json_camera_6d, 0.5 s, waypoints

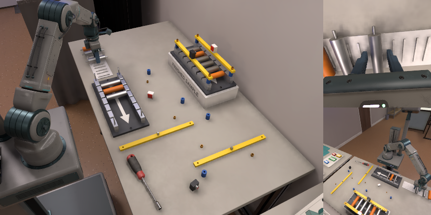R -351 -267 1394, -1 69 72, 41 66 -63, 42. Base. Camera 843, 1 -69 -72
{"arm": {"position": [-0.351, -0.267, 1.394], "rotation": [0.911, -0.294, 0.290, 0.413, 0.659, -0.628], "gripper": 0.042}, "base": [0.000, 0.000, 0.000]}

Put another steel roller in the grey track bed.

{"arm": {"position": [-0.351, -0.267, 1.395], "rotation": [0.910, -0.296, 0.290, 0.414, 0.660, -0.627], "gripper": 0.003}, "base": [0.000, 0.000, 0.001]}
